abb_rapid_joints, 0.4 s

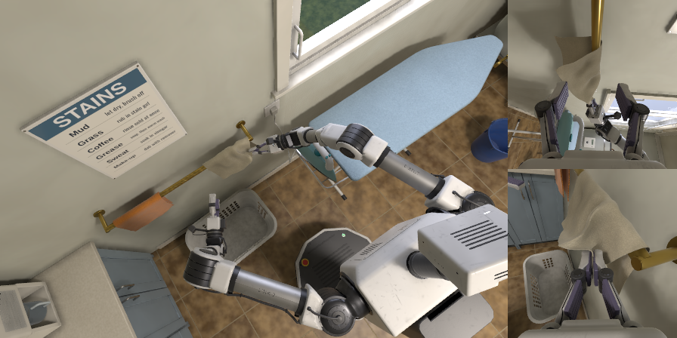R joints 96 -20 60 116 -49 -159, 711 125 1029, 39 84 -38, 92 -32 22, 2. L joints 103 39 97 111 -78 -90, 619 376 1053, 86 -50 -7, 6 -3 100, 67. Torso joints 831. Camera 257 305 2252, 30 -11 -95, -55 -83 -8
T_ROB_R: MoveAbsJ [96.2,-19.7,60.4,115.8,-48.8,-158.7], vmax, fine, tool0;
T_ROB_R: g_MoveTo 1.5;
T_ROB_L: MoveAbsJ [102.7,39.3,96.5,111.0,-77.7,-89.9], vmax, fine, tool0;
T_ROB_L: g_MoveTo 67.2;
Set_torso [831.4];

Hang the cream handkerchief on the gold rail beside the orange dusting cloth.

T_ROB_R: MoveAbsJ [92.3,-18.8,55.0,113.3,-47.4,-157.1], vmax, fine, tool0;
T_ROB_R: g_MoveTo 0.0;
T_ROB_L: MoveAbsJ [102.7,39.3,96.5,111.0,-77.8,-89.9], vmax, fine, tool0;
